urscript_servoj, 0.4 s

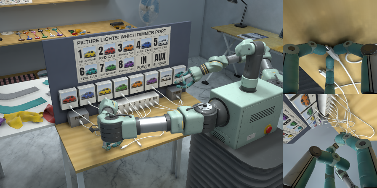R joints 104 45 -103 125 -125 27 97, 496 -1 224, 40 80 -46, -90 23 -38, 32, tips 0 29 102, 18 11 146, -19 10 146. L joints 90 75 -104 102 -120 92 4, 422 466 -1, 0 0 -100, 100 7 0, 16, tips 0 17 132, 13 -8 132, -14 -8 131. Torso joints 285. Base. Camera -650 927 924, 76 -46 -47, -51 -86 0
servoj([1.8110, 0.7843, -1.7960, 2.1773, -2.1879, 0.4766, 1.6936]) # right
rq_move(198) # right
set_thumb([0.000, 0.029, 0.102]) # right
set_index([0.018, 0.011, 0.146]) # right
set_middle([-0.019, 0.010, 0.146]) # right
servoj([1.5769, 1.3028, -1.8132, 1.7749, -2.0979, 1.5995, 0.0752]) # left
rq_move(226) # left
set_thumb([0.000, 0.017, 0.132]) # left
set_index([0.013, -0.008, 0.132]) # left
set_middle([-0.014, -0.008, 0.131]) # left
set_torso([0.285])
set_base([0.000, 0.000, 0.0000])

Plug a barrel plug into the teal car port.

servoj([1.8108, 0.7845, -1.7956, 2.1778, -2.1890, 0.4769, 1.6941]) # right
set_middle([-0.019, 0.011, 0.146]) # right
servoj([1.6063, 1.3090, -1.8056, 1.7829, -2.1024, 1.6437, 0.0560]) # left
rq_move(234) # left
set_thumb([0.000, 0.014, 0.131]) # left
set_index([0.013, -0.006, 0.132]) # left
set_middle([-0.012, -0.006, 0.131]) # left
set_base([0.000, 0.000, 0.0001])
